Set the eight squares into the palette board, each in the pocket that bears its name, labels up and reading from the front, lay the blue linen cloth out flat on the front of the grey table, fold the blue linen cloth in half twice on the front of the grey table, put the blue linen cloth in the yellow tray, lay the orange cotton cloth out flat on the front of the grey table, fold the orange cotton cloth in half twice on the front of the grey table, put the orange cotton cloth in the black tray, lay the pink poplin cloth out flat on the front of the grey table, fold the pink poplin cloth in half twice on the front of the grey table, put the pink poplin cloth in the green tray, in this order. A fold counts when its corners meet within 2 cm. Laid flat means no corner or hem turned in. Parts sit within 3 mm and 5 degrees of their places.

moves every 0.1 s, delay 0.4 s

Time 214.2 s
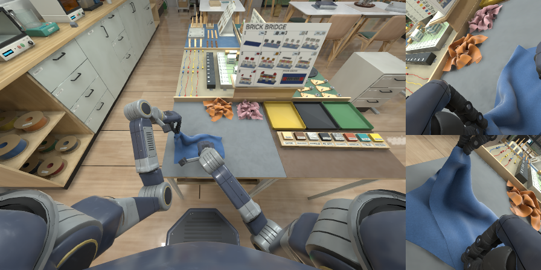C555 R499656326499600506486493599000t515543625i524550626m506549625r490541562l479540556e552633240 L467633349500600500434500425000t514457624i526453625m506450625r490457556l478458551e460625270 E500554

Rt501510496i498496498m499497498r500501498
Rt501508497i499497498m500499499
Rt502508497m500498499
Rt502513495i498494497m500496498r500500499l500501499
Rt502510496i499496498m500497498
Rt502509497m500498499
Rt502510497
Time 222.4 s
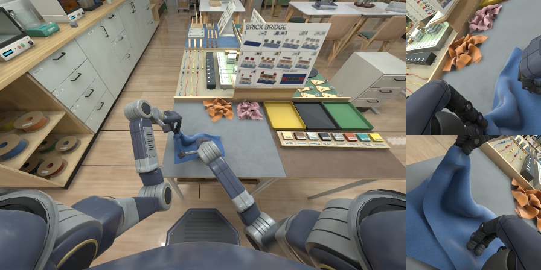C555 R498657331500600501485499599029t516526623i523571624m506570624r490540562l479539556e547632246 L467633349500600500434500425000t514457624i526453625m506450625r490457556l478458551e460625270 E500554

Ri501500501r499501501l500500501
Rt499497501r500500503l500499502
Rr500500503l500499503
Rt500500501i500498500m500498500r500500503
Rt500504500i500497500m500496500r500501500l500501500
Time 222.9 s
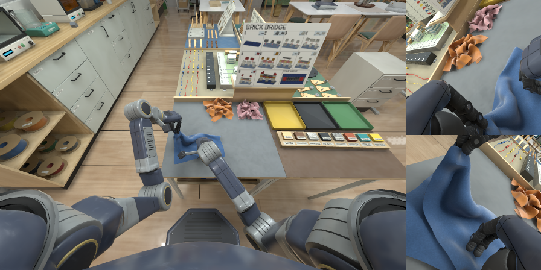C555 R498657331500600501485499599027t516527623i523569624m506569625r490541559l479541553e547632245 L467632349500600500434500425000t514457624i526453625m506450625r490457556l478458551e460625270 E500554

Rt500503500r500501498l500501498
Rt500502500i500498500
Ri500498500m500499500
Rt499500500l501500501
Rr500499501
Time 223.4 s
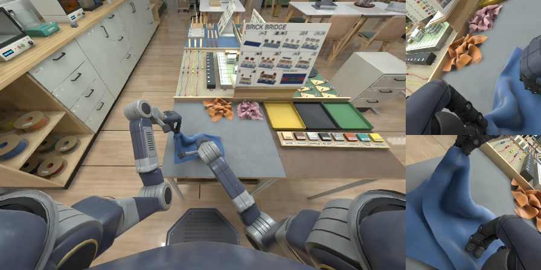C555 R498657331500600501486499599024t516528624i524567625m506566625r490541562l478540556e547632246 L467632349500600500434500425000t514457624i526453625m506450625r490457556l478458551e460625271 E500554

Rr500499502l500499502
Rr500499502l500499502
Rt500504499i500497499m500497499
Rt500509498i499495499m500496499r500501498l500501498
Rm500496499r500500497
Rt501506499m500497499r500500497
Rt500504499i500497499r500501497l500501498
Rm500498500r500501497l500501498
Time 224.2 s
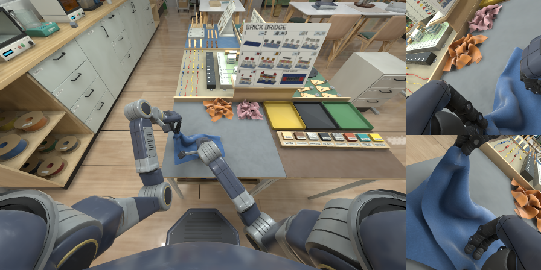C555 R498657331500600501486499599019t515529623i524563625m506563624r490541562l479539557e547632246 L467633349500600500434500425000t514457624i526453625m506450625r490457556l478458551e460625271 E500554

Rt500503500m500498500l500501498
Ri500498500r499501498l500501498
Rm500498500
Rt500503500i500498500m500497500
Rt500503499i500497499
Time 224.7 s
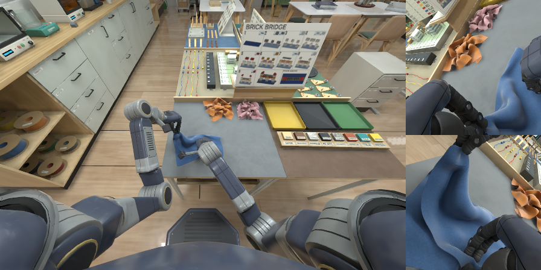C555 R498657331500600501486499599007t516537622i523559624m506559624r490542557l478542552e547632245 L467632349500600500434500425000t514457624i526453625m506450625r490457556l478458551e460625270 E500554

Rt500504499i500497500m500497499
Rt500504499
R501501499t500507498i499496499m499496499l501499500
R500499499t502515494i498491497m499492497r500500501
R500498499t502519492i498489496m499490496
R500498499t502519491r500501500
Rt502520491i498489496m500492496
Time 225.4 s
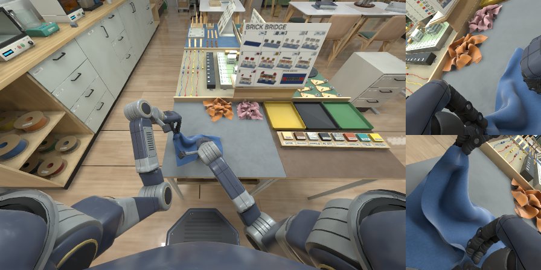C555 R498657331500600501486499599002t516540622i523557624m506556623r490543556l478542551e547632245 L467633349500600500434500425000t514457624i526453625m506450625r490457556l478458551e460625270 E500554

Rm500491496
Rt502520491
Ri498488495
R501499500m499490495
R502496502500499500500t502521490
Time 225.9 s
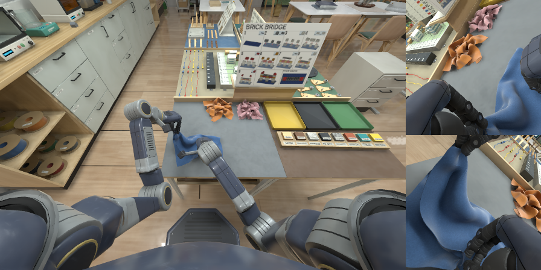C555 R498657331500600501485499599000t516542622i523555624m506553623r490543556l478541551e547632245 L467632349500600500434500425000t514457624i526453625m506450625r490457556l478458551e460625270 E500554

R503491503e494499502
R505486504500498500500
R506482503m501492496
R507482504500498500500
R505485504499498500500
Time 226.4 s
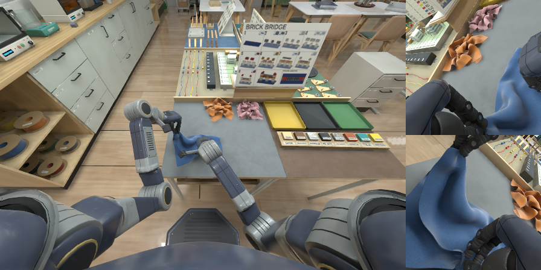C555 R499656331500600501485499599000t516542622i523555624m505551623r490543556l478541551e547632246 L467633349500600500434500425000t514457624i526453625m506450625r490457556l478458551e460625270 E500554

R503490503499498500500i498487495r500500499
R502494501500499500500m499491495
hold
Rt501522490
hold
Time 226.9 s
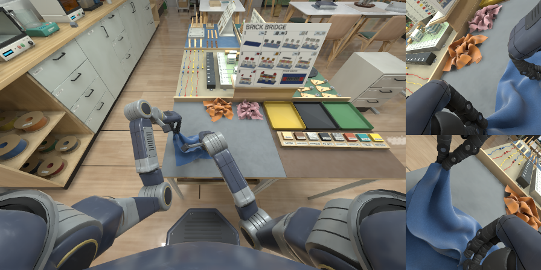C555 R501647334500600500481500598000t517542622i523555625m506551623r490543556l478541551e543632249 L467633349500600500434500425000t514457624i526453625m506450625r490457556l478458551e460625270 E500554

hold
R503497502500498500500m499490495 L500499500
R506494504500497500500t501522490i496487495 L500498502
R509491507500495500500 L500497503
R511489510500493500500 L500496504
R513487512500493500500t501523489i497486494 L500496505
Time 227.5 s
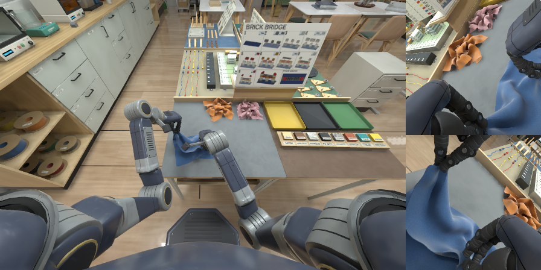C555 R502646334500600500480500598000t518542622i525554625m506552623r490543556l478541551e543631249 L467633348500600500434500425000t514457624i526453625m506450625r490457556l478458551e460625270 E500554

R514487512500492500500m498489494 L500495505
R514487512500492500500 L500495505
R514486512501492500500 L500496505
R513487513500491500500 L500496504
R512488513500491500500 L500496504
